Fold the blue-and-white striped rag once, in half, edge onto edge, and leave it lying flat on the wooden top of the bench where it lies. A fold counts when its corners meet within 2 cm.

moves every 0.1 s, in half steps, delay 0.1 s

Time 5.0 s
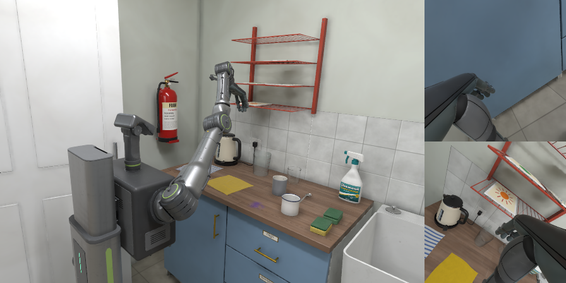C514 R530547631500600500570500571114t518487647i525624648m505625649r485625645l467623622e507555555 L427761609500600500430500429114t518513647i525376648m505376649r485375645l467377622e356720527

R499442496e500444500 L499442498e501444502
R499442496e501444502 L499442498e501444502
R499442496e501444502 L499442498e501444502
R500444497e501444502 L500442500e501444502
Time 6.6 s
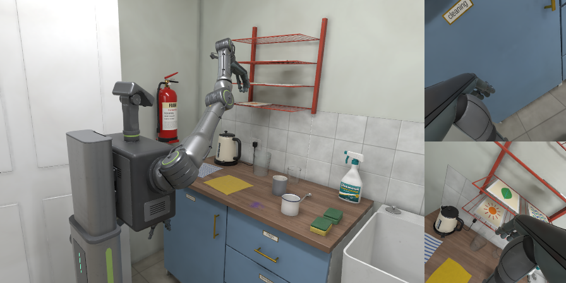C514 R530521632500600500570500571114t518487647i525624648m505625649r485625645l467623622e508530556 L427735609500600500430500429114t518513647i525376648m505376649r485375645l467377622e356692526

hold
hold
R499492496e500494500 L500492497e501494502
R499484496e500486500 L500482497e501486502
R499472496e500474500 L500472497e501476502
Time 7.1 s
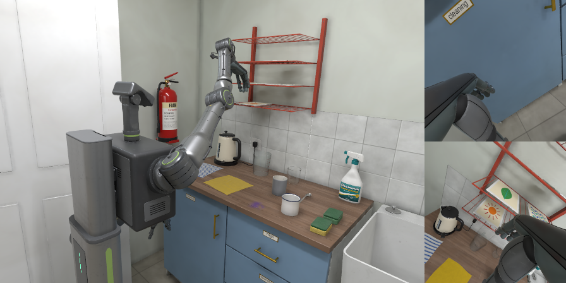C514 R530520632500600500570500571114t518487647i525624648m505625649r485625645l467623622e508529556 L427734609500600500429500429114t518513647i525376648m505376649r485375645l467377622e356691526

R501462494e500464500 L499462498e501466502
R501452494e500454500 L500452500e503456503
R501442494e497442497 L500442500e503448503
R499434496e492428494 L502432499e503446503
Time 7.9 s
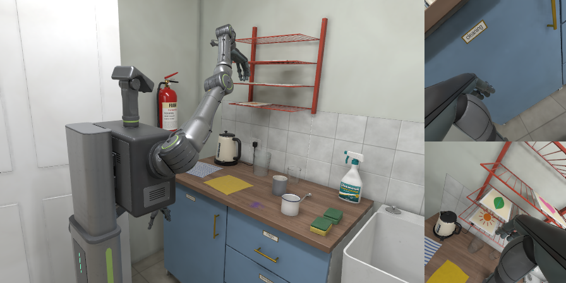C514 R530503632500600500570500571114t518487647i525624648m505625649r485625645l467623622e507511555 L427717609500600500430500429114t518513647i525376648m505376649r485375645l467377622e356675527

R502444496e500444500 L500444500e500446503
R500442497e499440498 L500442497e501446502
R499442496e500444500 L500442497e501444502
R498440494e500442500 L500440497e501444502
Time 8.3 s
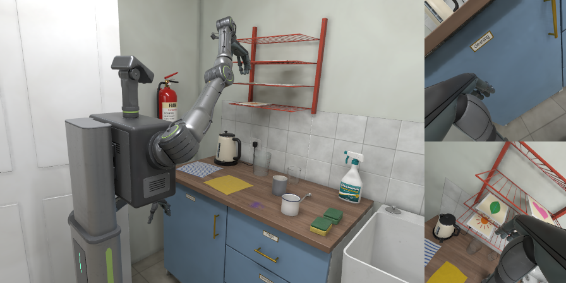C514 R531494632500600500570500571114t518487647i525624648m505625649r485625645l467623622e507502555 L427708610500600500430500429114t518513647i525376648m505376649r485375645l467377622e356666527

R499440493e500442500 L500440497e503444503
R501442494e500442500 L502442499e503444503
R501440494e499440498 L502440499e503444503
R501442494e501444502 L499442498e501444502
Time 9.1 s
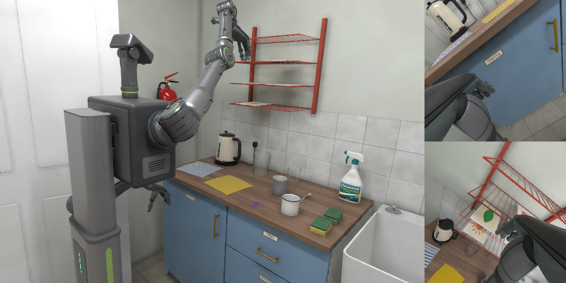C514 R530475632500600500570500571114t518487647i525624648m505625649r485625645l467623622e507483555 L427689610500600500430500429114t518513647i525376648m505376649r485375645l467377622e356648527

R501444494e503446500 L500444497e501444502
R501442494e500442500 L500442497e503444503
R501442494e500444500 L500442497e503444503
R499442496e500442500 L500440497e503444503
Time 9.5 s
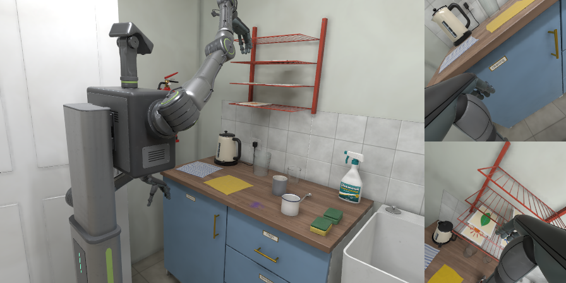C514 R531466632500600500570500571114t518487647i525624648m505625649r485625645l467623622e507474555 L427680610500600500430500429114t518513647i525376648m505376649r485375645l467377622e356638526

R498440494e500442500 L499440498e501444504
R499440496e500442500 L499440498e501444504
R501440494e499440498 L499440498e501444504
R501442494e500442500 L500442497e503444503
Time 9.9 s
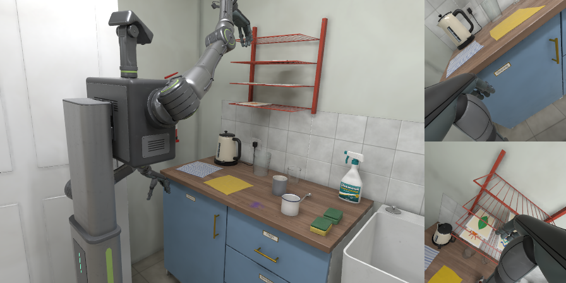C514 R530457632500600500570500571114t518487647i525624648m505625649r485625645l467623622e507465555 L427670610500600500430500429114t518513647i525376648m505376649r485375645l467377622e356629527

R501448494e505452503 L500446497e501444502
R501456494e512464508 L500456497e501444502
R501468494e511476507 L500466497e501458502
R501478494e505484503 L500478497e501474502
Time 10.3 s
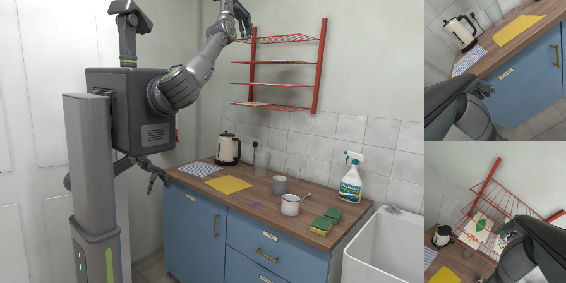C514 R531449632500600500570500571114t518487647i525624648m505625649r485625645l467623622e508458556 L427663610500600500430500429114t518513647i525376648m505376649r485375645l467377622e356620526

hold
R498494494
hold
hold
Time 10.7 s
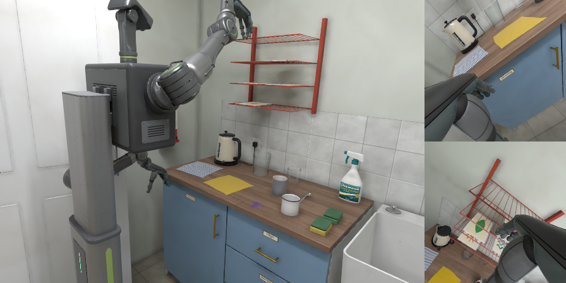C514 R530448632500600500570500571114t518487647i525624648m505625649r485625645l467623622e508457556 L427662610500600500430500429114t518513647i525376648m505376649r485375645l467377622e356618526

hold
hold
L508460516499500506500t500497501i500503501m500503500r500503500l500502501
L515422537499500514500t500494501i500506501m500507500r500507500l500505503
L523390556500496518500t500491501i500509501m500510500r500509500l500507504
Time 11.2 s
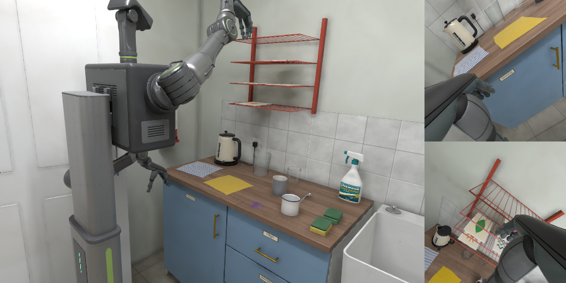C514 R530448631500600500570500571114t518487647i525624648m505625649r485625645l467623622e508457556 L428657612498600500430498429113t518510648i525379649m505379649r485378645l467379624e357620530

L523384565500490518500t500490500i500510500m500510500r500510500l500507503
L526390575501484517500t500490500i500510500m500510500r500510500l500507503
L531398584504478515500t500490500i500510500m500511500r500511500l500507503
L537412594507474515500t500489500i500510500m500511500r500511500l500506502
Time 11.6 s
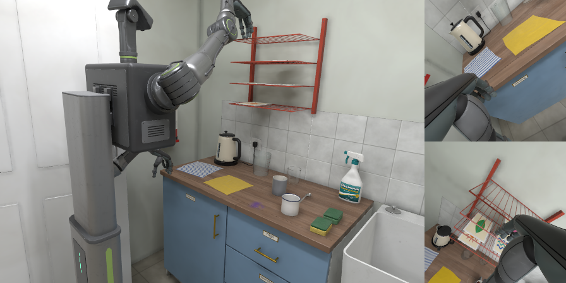C514 R531448632500600500570500571114t518487647i525624648m505625649r485625645l467623622e508457556 L431640623488599499435492424087t518497648i525393650m505392649r485391645l468391629e368625553

L543426602509472514500t500489500i500510500m500511500r500511500l500507501
L550442610510468515500t500490500i500509500m500511500r500511500l500509500
L555454616510468515500t500490500i500510500m500511500r500511500l500510500
L556466620508466519500t500491500i500510500m500511500r500511500l499510500
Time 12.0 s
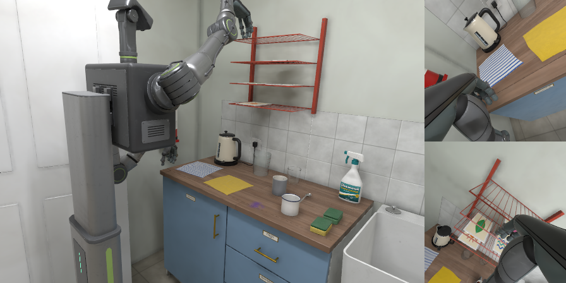C514 R530448632500600500570500571114t518487647i525624648m505625649r485625645l467623622e509457556 L438630641481598501450491414061t518484648i525405650m505406649r485406645l468402630e382624576

L556476623507466520500t500491500i500511500m500505500r500505500l500510500
L556484623507468520500t500492500i500506500m500505500r500505500l500504500
L556492623507472520500t500497500i500504500m500503500r500503500l500504500
L554500621507476518500t500501500m500501500r500503500
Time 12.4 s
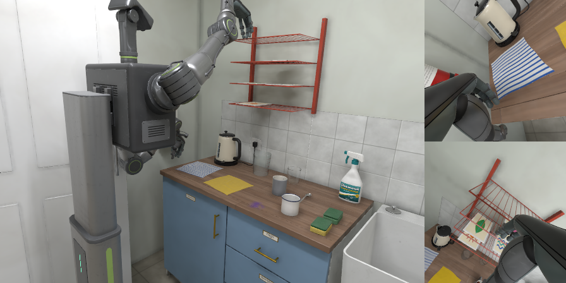C514 R531448632500600500570500571114t518487647i525624648m505625649r485625645l467623622e509457556 L447627661470595499467488406043t518475648i525415650m505414649r485413645l468411630e396618596

L556508620507480515500t500497499i500503499m500501500l500502500
L556514620509484508500t500498500i500500499m500501500
L555520619510488502500
L553526617510492497500
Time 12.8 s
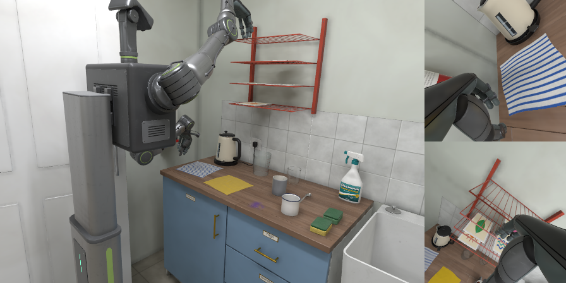C514 R531448632500600500570500571114t518487647i525624648m505625649r485625645l467623622e509457556 L456629681463593498478489403040t518473648i525416649m505415649r485414645l468412630e405609610

L552530615511496491500
L554534614510498487500
L552538613510498481500
L551542611511498475500
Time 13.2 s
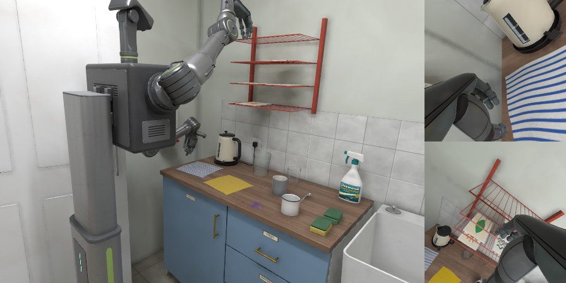C514 R530448632500600500570500571114t518487647i525624648m505625649r485625645l467623622e509457556 L465635700468595501480494402041t518473648i525415649m505415649r485414645l468412630e411600621

L548542611511498470500
L544542612510496463500
L537538604509496461500
L525528573507496468500
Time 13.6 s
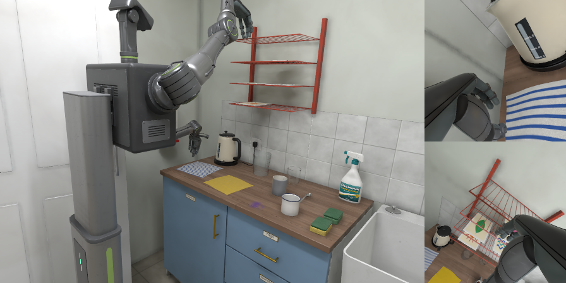C514 R531448632500600500570500571114t518487647i525624648m505625649r485625645l467623622e509457556 L473642719484599505482502402041t518473648i525415649m505415649r485414645l468412630e413592631

L512514539
hold
hold
hold
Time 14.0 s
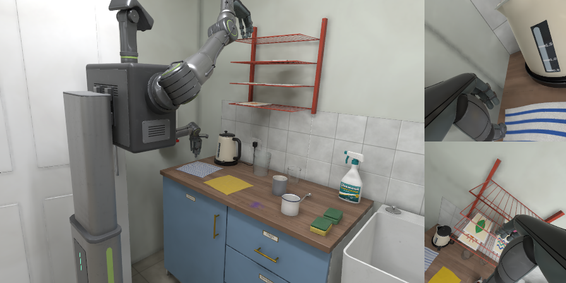C514 R530448632500600500570500571114t518487647i525624648m505625649r485625645l467623622e509457556 L475644725492600506484505401041t518473648i525415649m505415649r485414645l468412630e413590633

hold
hold
hold
L501496494
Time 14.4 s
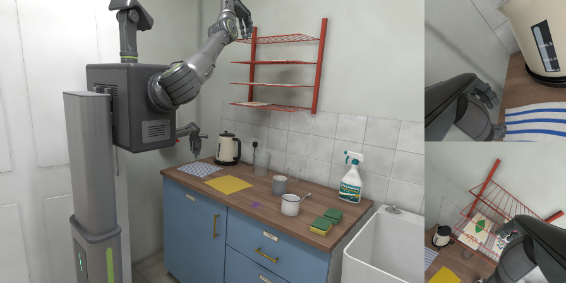C514 R530448632500600500570500571114t518487647i525624648m505625649r485625645l467623622e509457556 L475644725493600507484505402041t518473648i525415649m505415649r485414645l468412630e413590633

hold
hold
L499494496
hold
hold
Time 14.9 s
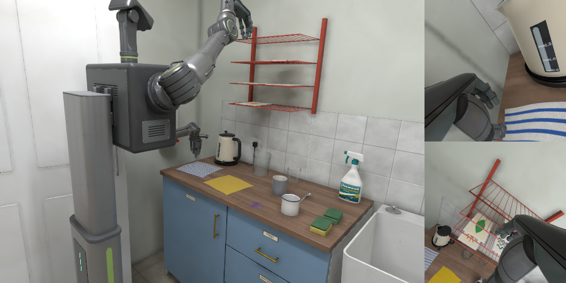C514 R530448632500600500570500571114t518487647i525624648m505625649r485625645l467623622e509457556 L475644724493600507484506402041t518473648i525415649m505415649r485414645l468412630e413590633

hold
L497512497
L493540501499500498500
L491560502496500498500
L493562504492500494500
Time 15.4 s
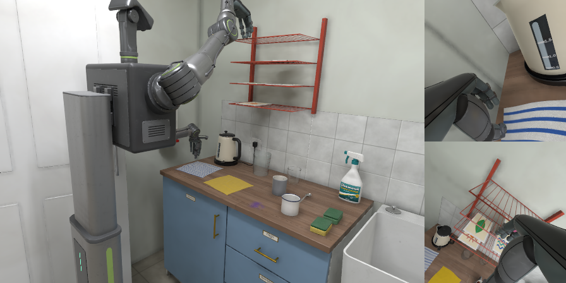C514 R530448632500600500570500571114t518487647i525624648m505625649r485625645l467623622e509457556 L474649725493600506484505401041t518473648i525415649m505415649r485414645l468412630e413590633

L496548501492500494500
L496524498495500494500
hold
L499498496
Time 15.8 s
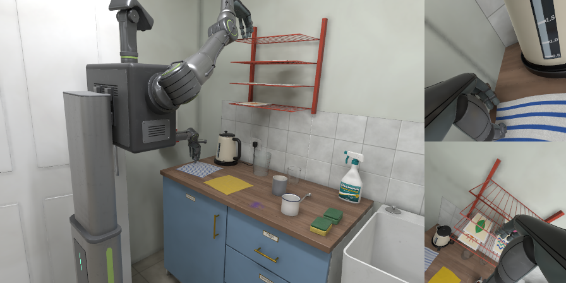C514 R530448632500600500570500571114t518487647i525624648m505625649r485625645l467623622e509457556 L474656725496600502484501401041t518473648i525415649m505415649r485414645l468412630e414588634

L499500496
L499504496
R501500494 L499506496
L500506497
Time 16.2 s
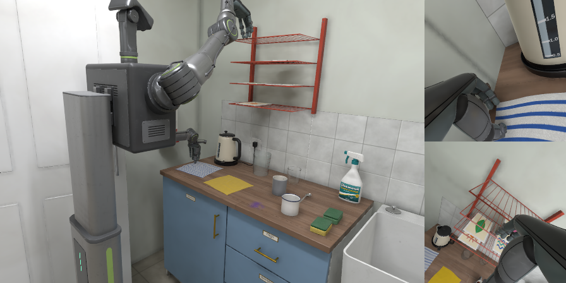C514 R530448632500600500570500571114t518487647i525624648m505625649r485625645l467623622e509457556 L474657725496600502484502401041t518473648i525415649m505415649r485414645l468412630e414588634

L499506496
L499508496
hold
hold
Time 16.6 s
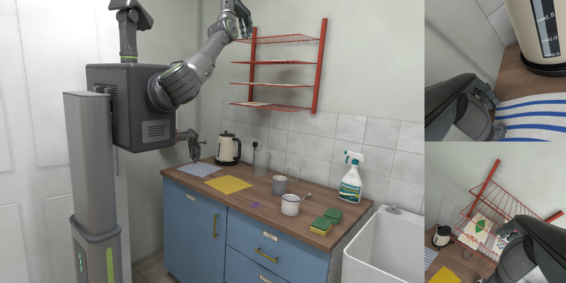C514 R530448631500600500570500571114t518487647i525624648m505625649r485625645l467623622e509457556 L474657725497600502483502401041t517474648i525415649m505415649r485414645l468412630e415588634

hold
Lt501498500m500502500r500502500l500501500
Lt501495500i500503500m500505500r500505500l500504500
Lr500505500
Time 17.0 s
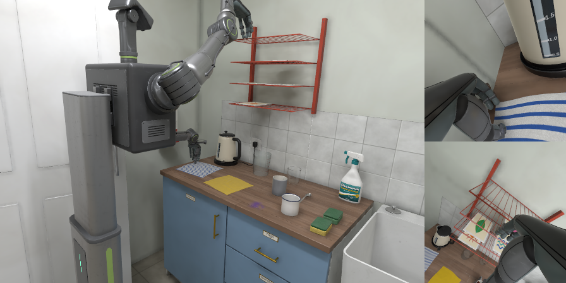C514 R530448632500600500570500571114t518487647i525624648m505625649r485625645l467623622e509457556 L474657725497600502483501401040t517474648i525416649m505417649r485417645l468414630e415587634

Lt501494500i500503501m500505500r500505500l500505500
Lt501494500i500503501m500505500r500505500l500505500
Lt501493500i500504500m500505500r500505500l500505500
L496506495t501493500i500507500m500505500r500505500l500505500
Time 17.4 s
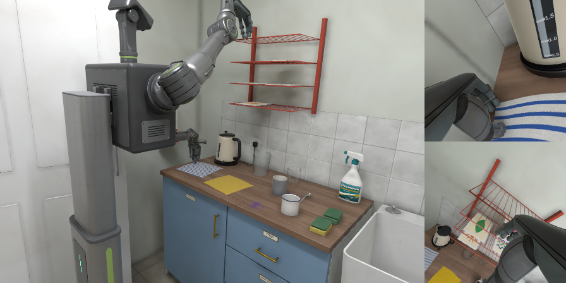C514 R530448632500600500570500571114t518487647i525624648m505625649r485625645l467623622e508457556 L474657725497600502483501401032t517471649i525420650m505424649r485423645l468420630e415587634

Lt501492499i500507500m500505500r500505500l500505500
Lt501491499i500506500m500505500r500505500l500505500
Lt501491499i500507500m500505500r500505500l500505500
Lt501494500i500507500m500505500r500505500l500505500
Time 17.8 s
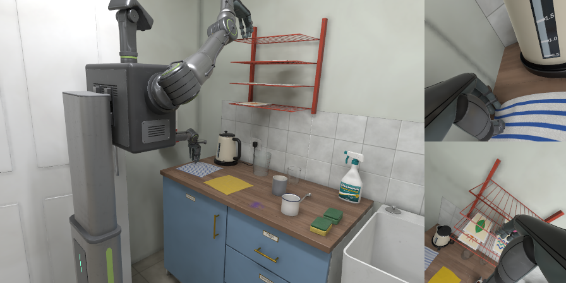C514 R530448632500600500570500571114t518487647i525624648m505625649r485625645l467623622e508457556 L474657726497600502483502401018t518464648i525427650m505430649r485429645l468426630e415588634

L495508494t500494500i500507500m500505500r500505500l500506500
Lt500495500i500507499m500505500r500505500l500506500
Lt500494500i500507500m500505500r500505500l500506500
Lt500493500i500507500m500505500r500505500l500506500
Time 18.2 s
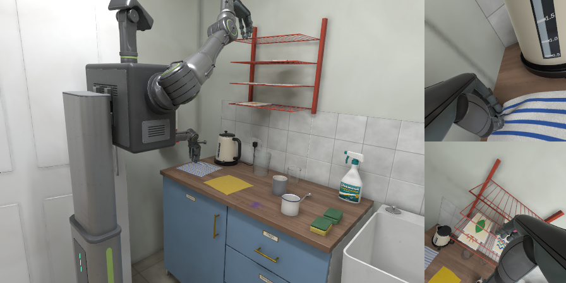C514 R530448631500600500570500571114t518487647i525624648m505625649r485625645l467623622e509457556 L474657725497600503483502401006t518459649i525435650m505436649r485435645l468433630e415588634

Lt500493499i500507499m500505499r500505500l500506500
L496508495t500492499i500506498m500505500r500506500l500505500
Lt500491499m500504500
hold
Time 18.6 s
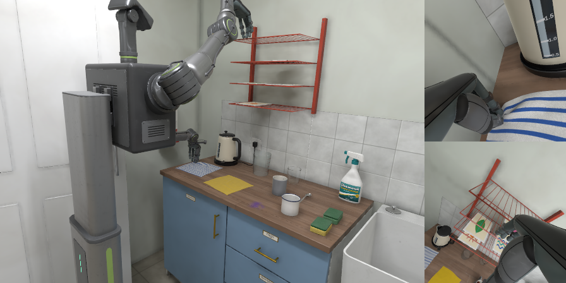C514 R530448631500600500570500571114t518487647i525624648m505625649r485625645l467623622e508457556 L474657725497600502483502401000t517456649i525444648m505442649r485442645l467440630e415588634

L496506498t500490499
L495506497t501490497i500501500m500501499
Lt502484495i500504499m500503499
Lt503478492i499508497m500504498
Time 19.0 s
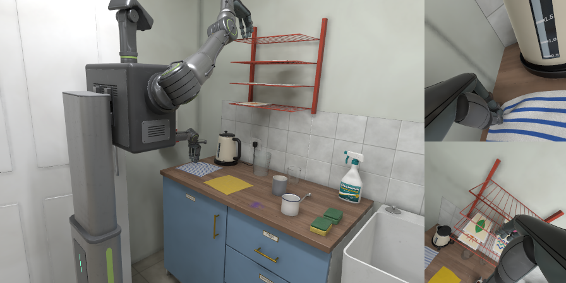C514 R530448632500600500570500571114t518487647i525624648m505625649r485625645l467623622e508457556 L474657725497600502483501401000t517453649i525443649m505443649r485443645l468440630e415588634

Lt503479492i499509496m500504498
hold
hold
hold
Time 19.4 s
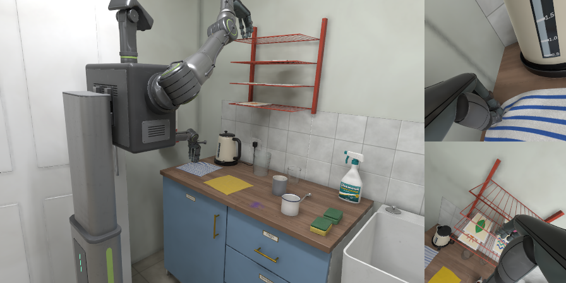C514 R530448632500600500570500571114t518487647i525624648m505625649r485625645l467623622e508457556 L474657725497600502483502401000t517450648i526442649m504444649r485443645l468440630e415588634

Li498510496r500499500
L498504491t502491497i499502499m500496500r499493501l498494501
L497504487500498500500t501510500i500488502m499484501r499482501l498482501
L499504483499498498500t502520500i500476501m499472503r500480500l499479500
L499504480t502518500i501475500m500482500r501480499l501479499
L499504480t500519500i499477499m501487499l501488499
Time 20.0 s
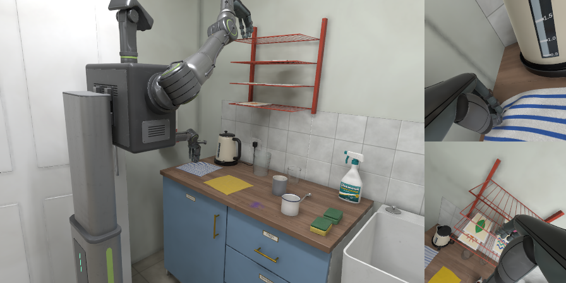C514 R530448632500600500570500571114t518487647i525624648m505625649r485625645l467623622e509457556 L474657724497600502484502401017t518462648i525429649m504425650r485425645l466422631e414590633

L499504480497500500500i499484498m501491499r500493500
L500504479t500511500i498490499m501494500r500497500
L500502479499500498500t500509500i500500501m500498500
L500502479499500498500t500502500i500498501r500501500
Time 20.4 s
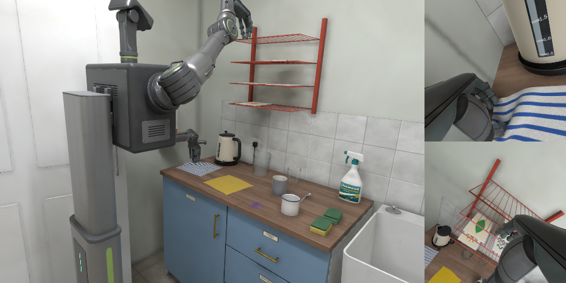C514 R530448632500600500570500571114t518487647i525624648m505625649r485625645l467623622e509457556 L475657722498600501484501401044t518473647i524409648m505414649r485415645l467413630e413591631

L500500479t501493500i501501501m500502500l500501500
L500502479497500497500t501485499i500503500m500503500
L500502479t501482497i500507499m500504499
L502502480
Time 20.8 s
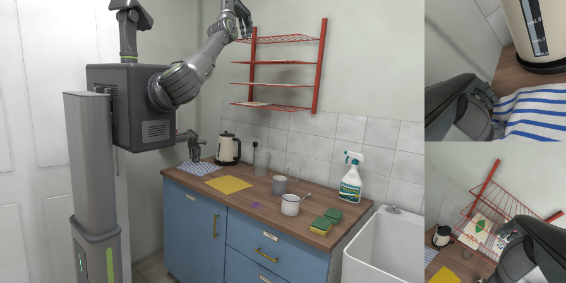C514 R530448632500600500570500571114t518487647i525624648m505625649r485625645l467623622e509457556 L475657719499600501484501401034t519465647i525410649m505416649r485416645l467414630e411593630

L502502480497500500500t500495499i500504500m500503499r500502500l500502500
L502500483t500503501i500500501m500501500r500503500l500503500
Lt499506502
Lm500500501r500502500l500502500
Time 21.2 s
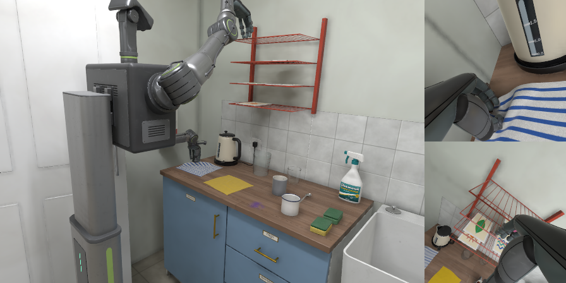C514 R530448632500600500570500571114t518487647i525624648m505625649r485625645l467623622e509457556 L475657717500600500484500401024t519458645i524414649m505419648r485418645l467416630e411595629

Lt500504502i501499500
Lt500503501r500501500l500501500
Lr500501500l500501500
Lt500502500r500501500
hold
L499490496500498500500t500502500
L499480496500494500500t500505500m500497500r500496500l500497500
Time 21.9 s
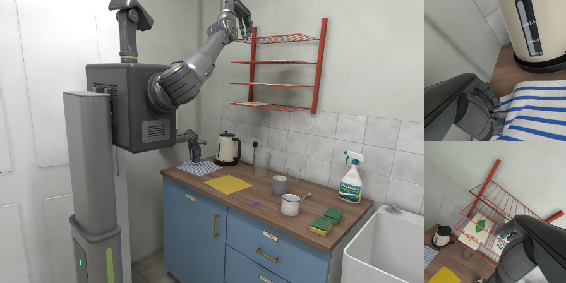C514 R530448632500600500570500571114t518487647i525624648m505625649r485625645l467623622e509457556 L475657717500600500484500401031t518465647i525413649m505419649r485421645l467418630e411595628

L500466500498488501500t500509500m500494500r500493500l500493500
L499452508498480501500t500510500m500494500r500492500l500493500
L500450518497474500500
L498456525499472498500
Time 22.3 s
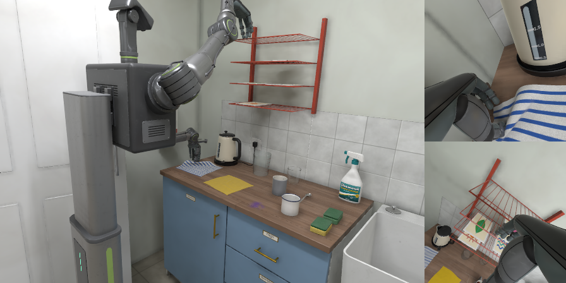C514 R530448632500600500570500571114t518487647i525624648m505625649r485625645l467623622e509457556 L475652718500600499492499400043t518474647i525413649m505414649r485413645l467411630e412593630

L499468524500478500500
L499482514500486500500t500500501
hold
hold
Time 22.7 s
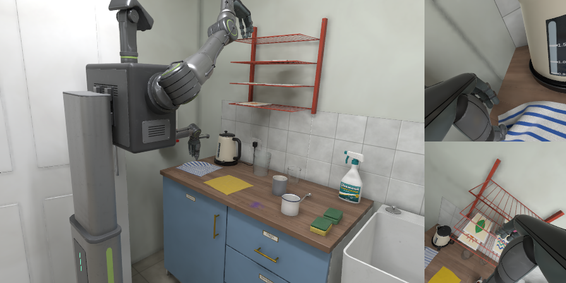C514 R531448632500600500570500571114t518487647i525624648m505625649r485625645l467623622e509457556 L475648721500600499503499400045t518476648i525413649m505413649r485412645l467410630e415589633

hold
hold
hold
hold
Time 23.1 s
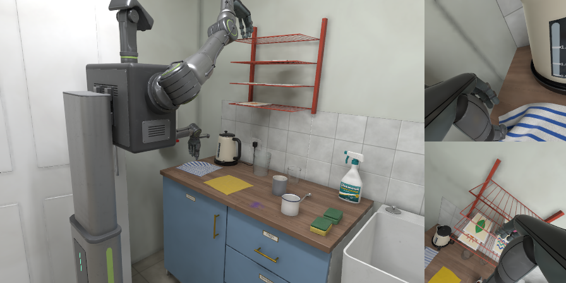C514 R530448632500600500570500571114t518487647i525624648m505625649r485625645l467623622e509457556 L475648722500600499504499400045t518476648i525413649m505413649r485412645l467410630e415589633

L500496497
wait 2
L495496491497496500500
L489498481490486501500
L483500473483478498500
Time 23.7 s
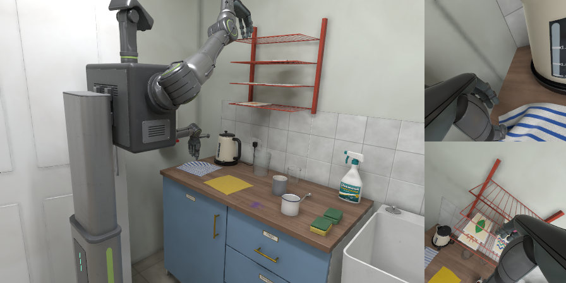C514 R530448632500600500570500571114t518487647i525624648m505625649r485625645l467623622e509457556 L475648721500600497506497400045t518476648i525413649m505413649r485412645l467410630e415589633

L482504469480474498500
L483512473479474497500
L488524479479474497500
L493532488482478497500
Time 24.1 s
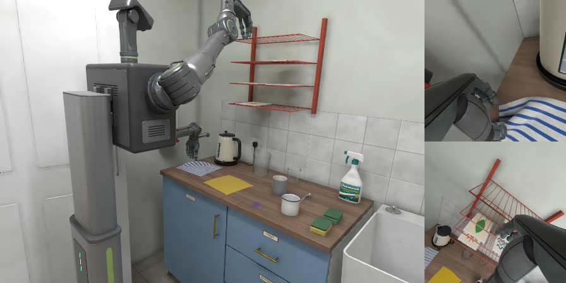C514 R530448632500600500570500571114t518487647i525624648m505625649r485625645l467623622e509457556 L472650716503599486520486403045t518476648i525413649m505413649r485412645l467410630e416587634

L496534493
L497520497
L497500497
L497492497
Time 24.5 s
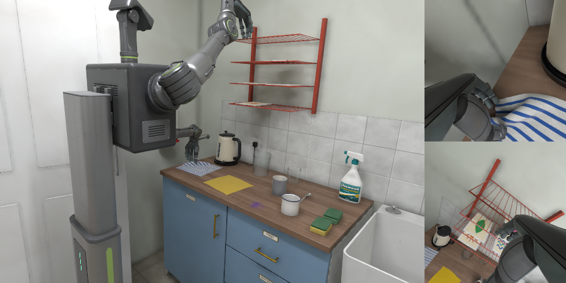C514 R531448632500600500570500571114t518487647i525624648m505625649r485625645l467623622e509457556 L472655716505598481526480405045t518476648i525413649m505413649r485412645l467410630e418584635

L496494495500500500500
hold
L499500496
L500500497
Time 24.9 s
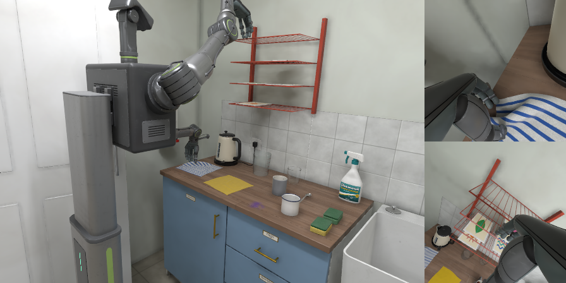C514 R530448632500600500570500571114t518487647i525624648m505625649r485625645l467623622e509457556 L472654716505598481526480405045t518476648i525413649m505413649r485412645l467410630e418584635

hold
hold
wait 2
L498498494
hold
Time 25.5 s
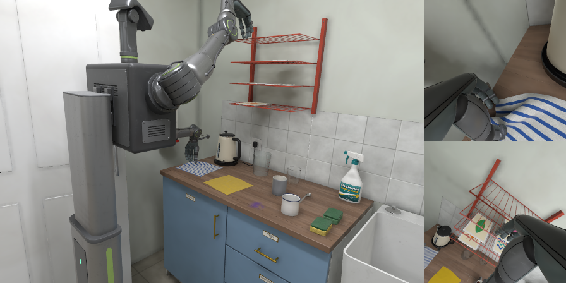C514 R530448632500600500570500571114t518487647i525624648m505625649r485625645l467623622e509457556 L472655716505598481526480405045t518476648i525413649m505413649r485412645l467410630e418584635

L501500494
L501500494
hold
L499498496
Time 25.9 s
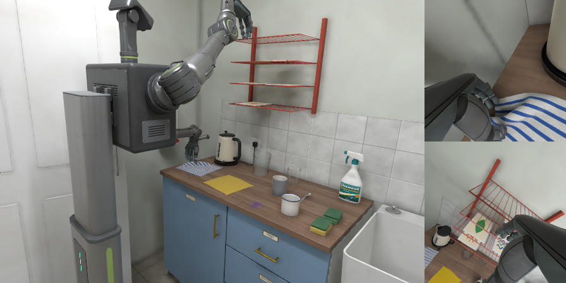C514 R531448632500600500570500571114t518487647i525624648m505625649r485625645l467623622e509457556 L472655716505598481526480405045t518476648i525413649m505413649r485412645l467410630e419584635

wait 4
L499498496
hold
L499500496
L499500496
hold
hold
L499500496i499499501
L501500504500506500500
L504502515501510502500
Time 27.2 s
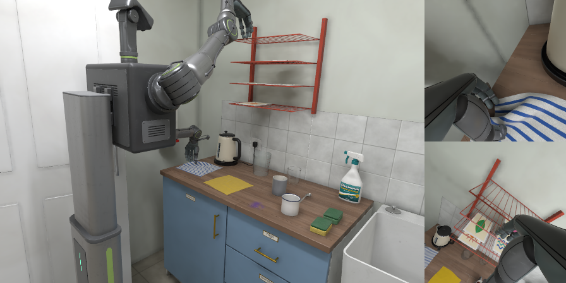C514 R530448632500600500570500571114t518487647i525624648m505625649r485625645l467623622e509457556 L472656716505598481526481405045t518476648i525414649m505413649r485412645l467410630e419584635

L505502522501516502500
L509502526503516500500i501496501
L507502528503518500500i501495501
L507504528504518502500i501494501
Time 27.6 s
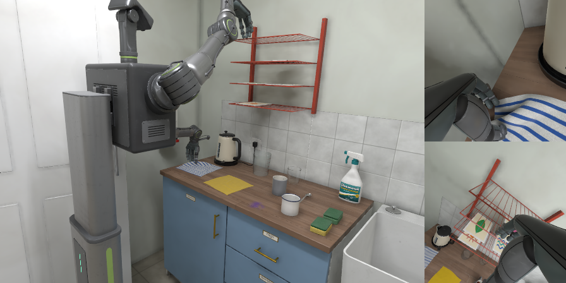C514 R530448632500600500570500571114t518487647i525624648m505625649r485625645l467623622e509457556 L473656720503598482518482403043t518476648i524417649m505413649r485412645l467410630e422579638

L506504523508518501500i501493501
L507504520514518501500i501492501
L505504519517518502500i501491501
L505504519517516502500
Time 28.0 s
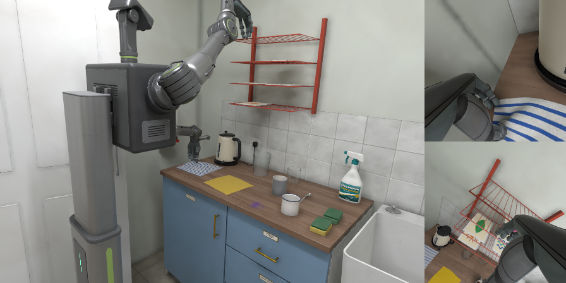C514 R531448632500600500570500571114t518487647i525624648m505625649r485625645l467623622e509457556 L475656725501599487508487401044t518476648i525415649m505413649r485412645l467410630e425575640

L503504513511512501500i501492501
hold
hold
hold
